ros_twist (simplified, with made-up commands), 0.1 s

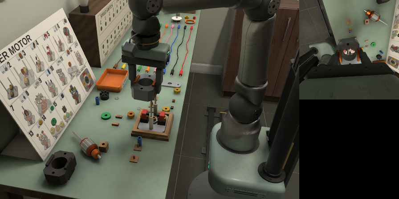R 351 254 187, 0 1 -100, 100 -10 0, 58. Camera 210 873 597, 17 -80 -58, -98 -20 0

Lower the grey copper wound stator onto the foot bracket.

twist: {linear: {x: -0.024, y: -0.154, z: -0.036}, angular: {x: 0.01, y: 0.04, z: 0.25}}
gripper: {position: 0.048}
